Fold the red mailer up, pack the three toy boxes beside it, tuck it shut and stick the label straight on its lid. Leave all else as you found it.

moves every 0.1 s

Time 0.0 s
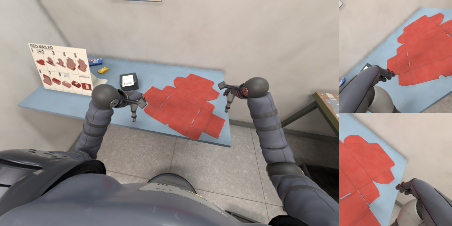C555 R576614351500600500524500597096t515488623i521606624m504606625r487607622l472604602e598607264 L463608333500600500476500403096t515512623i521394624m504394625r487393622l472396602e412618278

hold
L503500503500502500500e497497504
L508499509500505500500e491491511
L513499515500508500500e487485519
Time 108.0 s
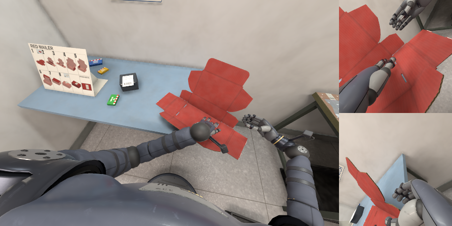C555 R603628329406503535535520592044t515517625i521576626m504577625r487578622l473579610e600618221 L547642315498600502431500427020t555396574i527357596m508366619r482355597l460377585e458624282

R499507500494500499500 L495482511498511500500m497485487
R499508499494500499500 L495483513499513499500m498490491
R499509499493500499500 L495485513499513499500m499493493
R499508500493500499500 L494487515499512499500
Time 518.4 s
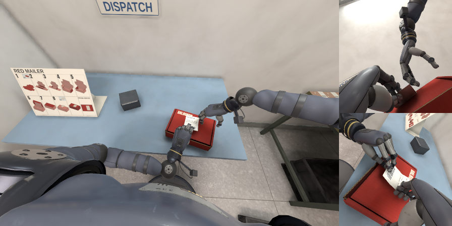C555 R554629326512599489407515534066t515507624i521587625m504587626r488588622l472590609e622547274 L527629319539547579479588458000t515461624i523449625m505452624r490457556l478458550e423621283

R505505496
R502507499
R501508500
R500507500
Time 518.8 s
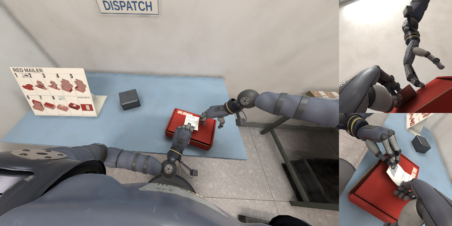C555 R556632325512599489407515533066t515507624i521587625m504587626r488588622l472590609e623547273 L527628319539547579479588458000t515461624i523449625m505452624r490457556l478458550e423620283

R500504500
hold
Rm500501500
hold
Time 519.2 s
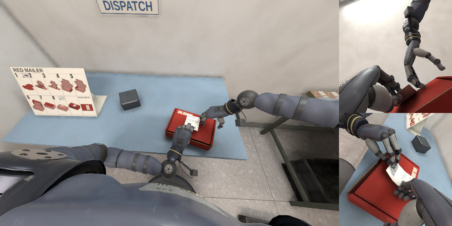C555 R556632325512599490407515534065t515507624i521587625m504586625r488588622l472590609e623548273 L527628319539547579480588458000t515461624i523450624m505452625r490457556l478458550e423620283

hold
R501504499
R501505499
R501506499m500502501
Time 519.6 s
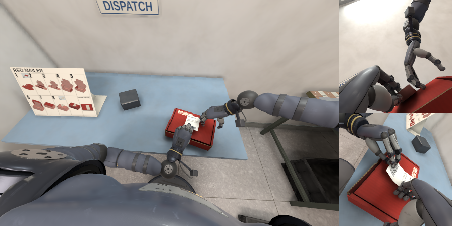C555 R556632325512599490407515534065t515507624i521587625m504586624r488588622l472590609e623548273 L527628319539547579480588458000t515461624i523450624m505452625r490457556l478458550e423620283

R501506499
R502506499
R502507499m499503502
hold
Rm499504502
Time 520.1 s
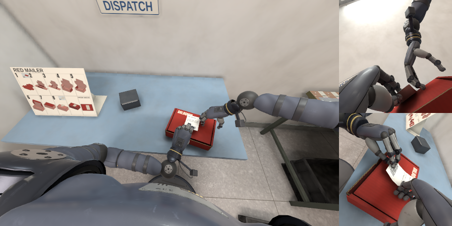C555 R556633325511599491407514534065t515507624i521587625m504585624r488588622l472590609e624549273 L527628319539547579480588458000t515461624i523450624m505452625r490457556l478458550e423620283

Rm499505503
hold
Rm499506503
R503508499
hold
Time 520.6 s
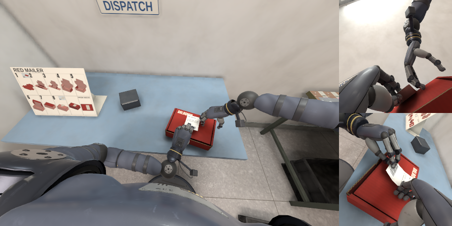C555 R556632325511599491407513534064t515507624i521587625m504585625r488588622l472590609e624549273 L527628319539547579480588458000t515461624i523450624m505452625r490457556l478458550e423620284

Rm500507502
Lt500483493i498509496m500508495
Rm500508503 L501498502499499500500t501479491i497511495m500510494
Rm499508503 L502496504499497500500t501478491
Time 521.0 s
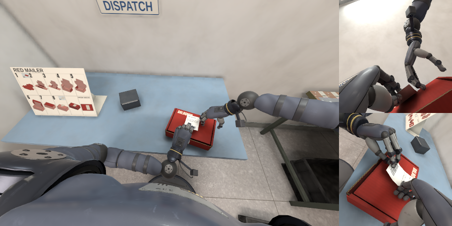C555 R556632325511599491407513534065t515507624i521587625m504585625r488588622l472590609e624549272 L527628319538547579480588457000t515461624i523450624m504452624r490457556l478458550e423621283

Rm499509503 L503495504499497500500i497512495m500511494
R502508499 L503496504499497500500m502511494
R502508499 L502496504499497501500
R502507499m499510502 L502496504499496501500
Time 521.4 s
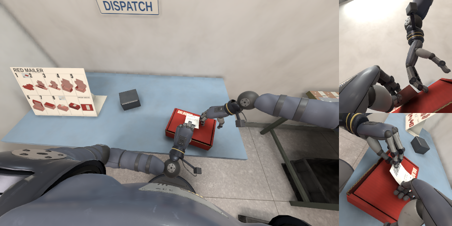C555 R556632325511599491407513534065t515507624i521587625m504586625r488588622l472590609e624549272 L527626321534548581481588455000t515461624i523450625m506452624r490457556l478458550e426622283

L502495505498496501500t501477490m500510494
Rm499510502 L502496505498496501500
Rm499510502 L502496504498497500500
Rm499510502 L502496504498497500500
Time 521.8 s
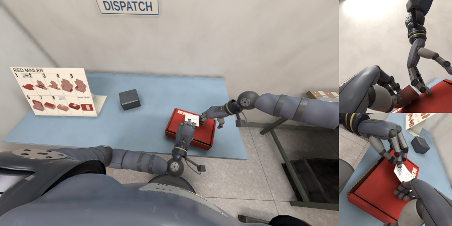C555 R556632325511599491407513534065t515507624i521587625m504586625r488588622l472590609e624549272 L528624322530551581484586452000t514461624i523450625m503453624r490457556l478458550e429623282

L502496505498496501500m502511493
L502496505498497501500
Rm499511501 L502496504498498501500
L501496503499498500500i497512494m500510494
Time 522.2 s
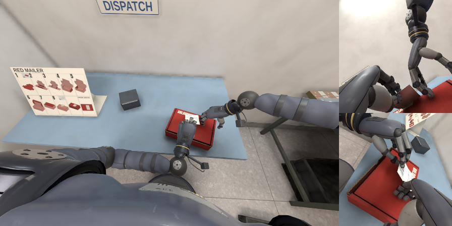C555 R556632325511599491407513534065t515507624i521587625m504586625r488588622l472590609e624549272 L529622323526553581484585449000t515461624i523450625m506452624r490457556l478458550e431624282

L500497501
L500498500
L500498501
Rm500511502 L500498501e500497503
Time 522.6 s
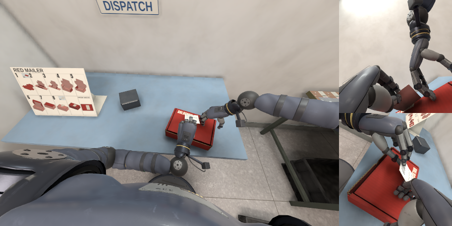C555 R556632325511599491407514534065t515507624i521587625m504587625r488588622l472590609e624549272 L528621323525553581485585449000t514461624i520450624m504453624r490457556l478458550e432624281

L500498501
L500498501
L499498501
L499498501
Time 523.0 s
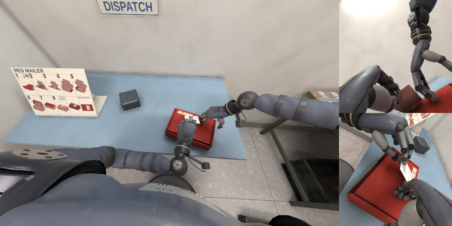C555 R556633325511599491407513534065t515507624i521587625m504587625r488588622l472590609e624549273 L528620323525553581485585449000t514461624i520450624m504453624r490457556l478458550e432624282

L500498501
L500498501
L500498501t501478491
L500498501
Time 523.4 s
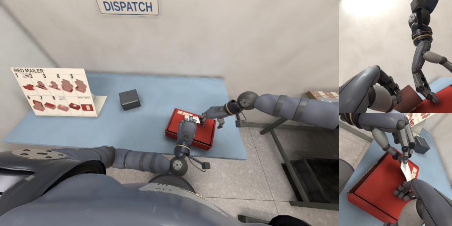C555 R556633325511599491407513534065t515507624i521587625m504587625r488588622l472590609e624549272 L528619323525553581485585449000t514461624i520450624m504453624r490457556l478458550e432624282

L500498501
Rm499512501 L500498500
L500498500
hold
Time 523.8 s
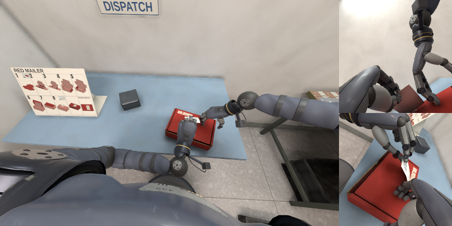C555 R556633325511599491407513534065t515507624i521587625m504587625r488588622l472590609e624549272 L528618322525553581485585449000t514461624i520450624m504453624r490457556l478458550e432624282

Rm499512502
L500500502
hold
hold
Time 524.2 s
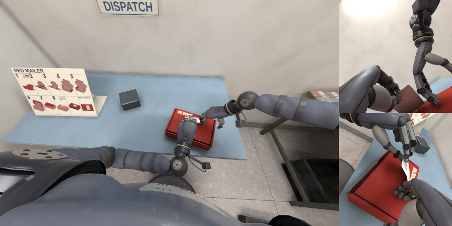C555 R556633325511599491407513534065t515507624i521587625m504587625r488588622l472590609e624549272 L528618323525553581485585449000t514461624i520450624m504453624r490457556l478458550e432624282

hold
L501501502t500478491
hold
L500501502
L500501502
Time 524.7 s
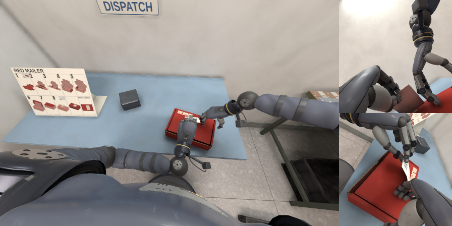C555 R556633325511599491407513534065t515507624i521587625m504587625r488588622l472590609e624549272 L528618323525553581485585449000t514461624i520450624m504452624r490457556l478458550e432624282

hold
hold
R501505500 L500501501501501500500
R501503500 L500501501503501500500
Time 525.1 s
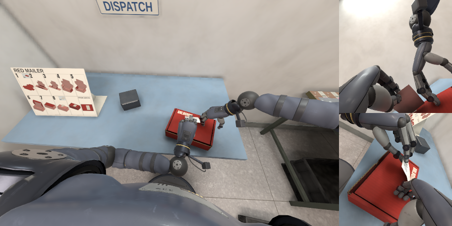C555 R556632325511599491407514534066t515507624i521587625m504588626r488588622l472590609e624549272 L528618323526552581485585450000t514461624i520450624m504452624r490457556l478458550e432623282

R501500501 L500502501505501500500
R500497502 L500502501507502499500
R499495503 L500502500508502498500
R499493503m500502500 L499502499508502498500t499478490
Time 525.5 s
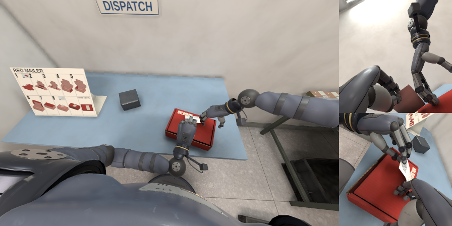C555 R556631325512599490407515534071t515507624i521587625m503599627r488588622l472590609e623548272 L528618322529543586485590460000t514461624i520450624m504452624r490457556l478458550e430623282

R499491503m501492499 L499501499508503499500
R499491503m501489498 L500503499509503499500
R498492504 L500505499509503499500
R497493505 L499507499508503499500
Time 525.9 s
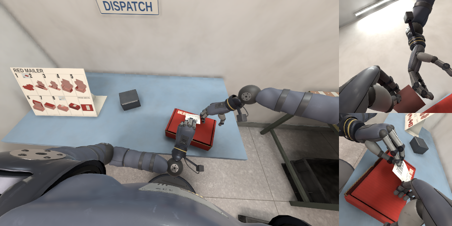C555 R556627327512599489407515534066t515507624i521587625m504588625r488588622l472590609e623546273 L528619322533531589485595472000t513461624i520450624m504452624r490457556l478458550e429622284

R496493505 L499507499507503499500
R496494505 L499507498507502499500
R497496505 L499507498506502499500
R498497504 L499506498504502499500
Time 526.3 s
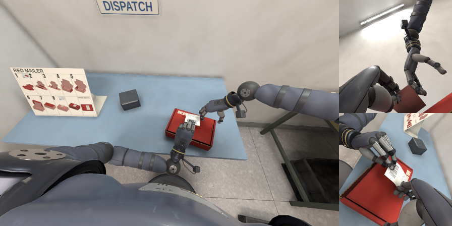C555 R554625329512599489407515534066t515507624i521587625m504588625r488588622l472590609e622546274 L528622322537522590486597482000t513461624i520450624m504452624r490457556l478458550e428621285

L499504499502501500500
R499499500 L500501500
hold
hold
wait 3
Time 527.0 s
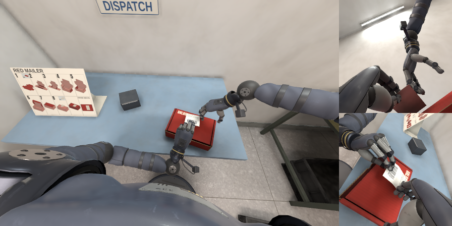C555 R554624329513599489407515534066t515507624i521587625m504588625r488588622l472590609e621545275 L528622321537521591486597483000t513461624i520450624m504452624r490457556l478458550e428621285

L499499499
hold
Lt498479491
hold
hold
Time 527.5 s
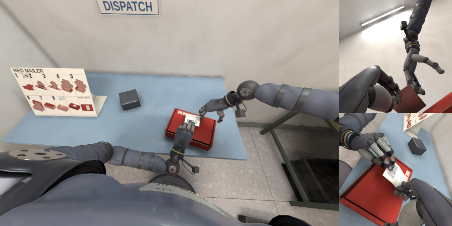C555 R554624329512599489407515534066t515507624i521587625m504588625r488588622l472590609e621545275 L528622321537521590486597483000t513461624i520450624m504452624r490457556l478458550e427621285

hold
L500500500500501500500
L500500500500502500500
L500500500500503500500
L500500500500503500500
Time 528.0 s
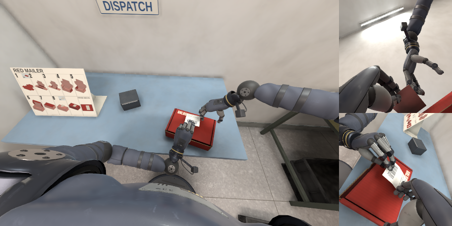C555 R554624329512599489407515534066t515507624i521587625m504588625r488588622l472590609e621545275 L528622321540521589485597483000t513461624i520450624m504452624r490457556l478458550e427620286

L500500499500503500500
L500500499500503500500
L500500499500503500500
L499501499499502500500e498497505
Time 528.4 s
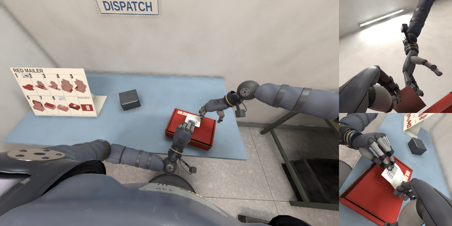C555 R554624329512599489407515534066t515507624i521587625m504588625r488588622l472590609e621545275 L528622321543521588484597484000t513461624i520450624m504452624r490457556l478458550e425619287

L499502499
hold
L500502499
R500500500 L500503498499500500500
